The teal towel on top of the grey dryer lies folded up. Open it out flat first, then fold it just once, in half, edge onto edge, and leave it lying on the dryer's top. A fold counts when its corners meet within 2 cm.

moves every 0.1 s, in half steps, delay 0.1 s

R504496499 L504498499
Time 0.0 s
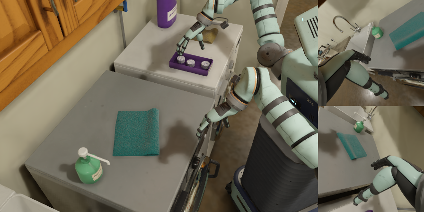C545 R531663491500600500407500463081t513490603i518589604m503590605e604627553 L540668393500600500593500537081t513510603i518411604m503410605e604644342

R502504499 L501506497e500498500
R499522498e495516491 L499522498e503498497
R497538497501500497500e496532487 L497540499501500497500e501508496
R497550497e496544487 L497550497e498520492
R499552498e501548489 L499552496e498524492
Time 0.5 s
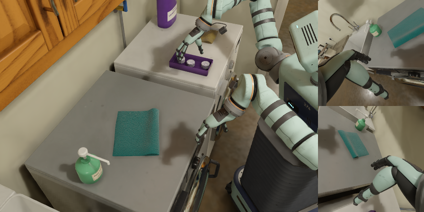C545 R530670491501600500407501464081t513490603i518589604m503590605e604630552 L540676393502600500593498537081t513510603i518411604m503410605e605644341

R504540501e505546490 L504540499e498524492
R509530501e505546490 L509530501e496524495
R509526501e503548491 L509524501e497522497
R509516501501500502500e505550490 L508514500499500503500e500518500
R509498501499500503500e506530492 L506496500e505504503
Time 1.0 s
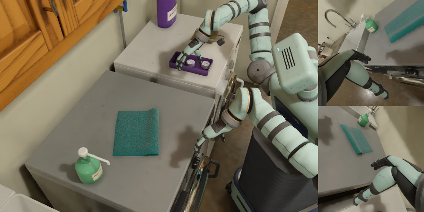C545 R530682491501600500407501463081t513490603i518589604m503590605e607644549 L540688393501600500593499537081t513510603i518411604m503410605e604650339

Le503496503
hold
L506500500
hold
hold
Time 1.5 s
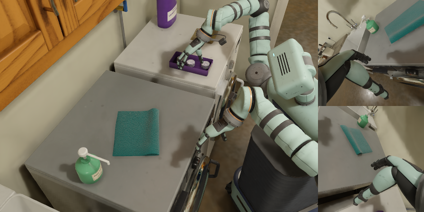C545 R531681492500600500407500463081t513490603i518589604m503590605e609648549 L541686393500600500593500537081t513510603i518411604m503410605e605650340

Re472520517
Re451542532
Re445550534
Re444548528
Re444546522
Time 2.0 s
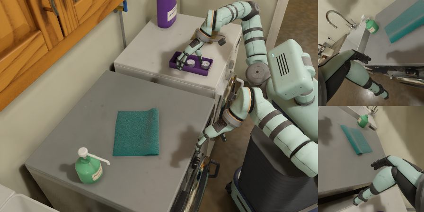C545 R531681491500600499407500463081t513490603i518589604m503590605e601655554 L540687393500600500593500537081t513510603i518411604m503410605e605650340

R496498493e433544512
R467500466503504501500e381548493
R437502440502508499500e321570463
R425508433500510500500
R423510434501512502500
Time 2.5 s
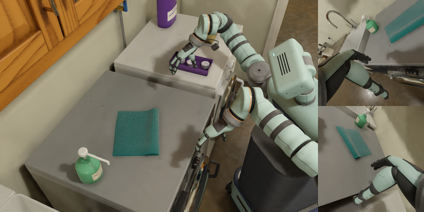C545 R521682483501600500406501467081t513490603i518589604m503590605e574669553 L541687393500600500593500537081t513510603i518411604m503410605e605650340

R431506433501510502500
R438504435501510502500
R439508439501510502500
R438510442501510502500
R439514445501510502500
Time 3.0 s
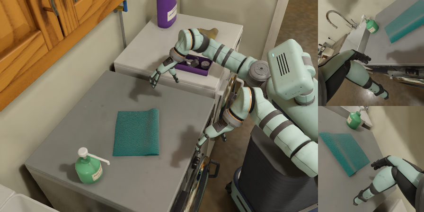C545 R502685465501600500403501477081t513490603i518589604m503590605e545681532 L541687393500600500593500537081t513510603i518411604m503410605e606650340

R444514448499508503500e460526431
R447514451499508504500e464526430
R450514455501510504500
R454516458501510502500
R459516460499510503500
